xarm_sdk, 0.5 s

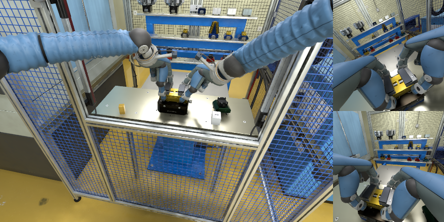R 843 78 1021, 1 55 -83, 100 0 1, 65, tips 27 28 198, 42 119 200, 11 119 200, -19 69 90. L 844 174 1021, 0 -12 -99, -100 0 0, 65, tips 27 -27 198, 42 -118 200, 11 -118 200, -19 -69 90. Camera 109 19 1466, 78 16 -61, 20 -98 0
right.set_servo_cartesian([842.9, 78.0, 1021.0, 179.1, -33.5, 90.7])
right.set_gripper_position(360)
right.move_thumb(27.1, 27.6, 197.7)
right.move_index(42.0, 118.5, 199.9)
right.move_middle(11.2, 118.5, 199.9)
right.move_ring(-19.0, 69.3, 90.2)
left.set_servo_cartesian([843.7, 174.2, 1020.9, -180.0, -6.9, -89.8])
left.set_gripper_position(360)
left.move_thumb(26.6, -26.8, 197.8)
left.move_index(41.7, -117.7, 199.8)
left.move_middle(11.4, -117.9, 199.8)
left.move_ring(-18.9, -68.5, 90.2)

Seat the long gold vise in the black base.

right.set_servo_cartesian([842.0, 79.0, 1019.3, 179.3, -33.4, 90.6])
right.set_gripper_position(548)
right.move_thumb(27.0, 12.5, 197.7)
right.move_index(42.0, 136.7, 199.9)
right.move_middle(11.3, 141.7, 199.0)
right.move_ring(-18.0, 64.9, 101.4)
left.set_servo_cartesian([843.4, 174.0, 1019.4, -179.8, -6.9, -89.7])
left.set_gripper_position(540)
left.move_thumb(26.6, -12.3, 197.8)
left.move_index(41.7, -136.2, 199.8)
left.move_middle(11.5, -136.4, 199.8)
left.move_ring(-18.3, -64.7, 101.9)
